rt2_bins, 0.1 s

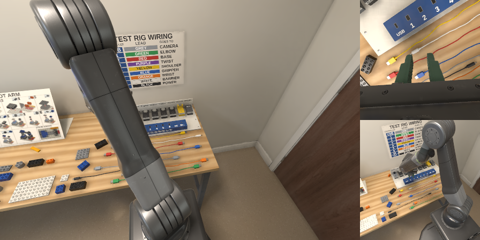R 518 119 173, 19 -9 -98, -45 -90 0, 25. Base. Head -12 44. Camera -88 -16 755, 70 -15 -70, -21 -98 0

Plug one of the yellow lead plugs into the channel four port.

0 128 130 128 133 129 124 198 128 128 128 128 128
